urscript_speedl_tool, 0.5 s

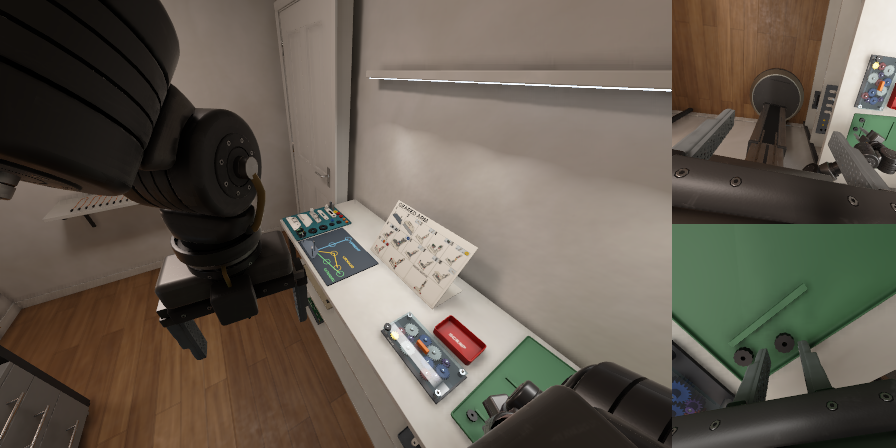R 390 752 155, 0 100 0, 11 0 -99, 33. L -102 263 157, 0 100 0, 92 0 39, 110. Base. Head -23 34. Camera 799, 0 57 83, 100 0 0

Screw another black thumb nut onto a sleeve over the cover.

speedl(in_tool([0.001, 0.001, 0.044, 0.00, -0.01, 0.03]), a=5) # right
rq_move(178) # right
speedl(in_tool([0.000, 0.000, 0.000, 0.00, 0.00, 0.00]), a=5) # left
rq_move(0) # left
set_base([0.000, 0.000, 0.000])
set_head([0.00, 0.00])
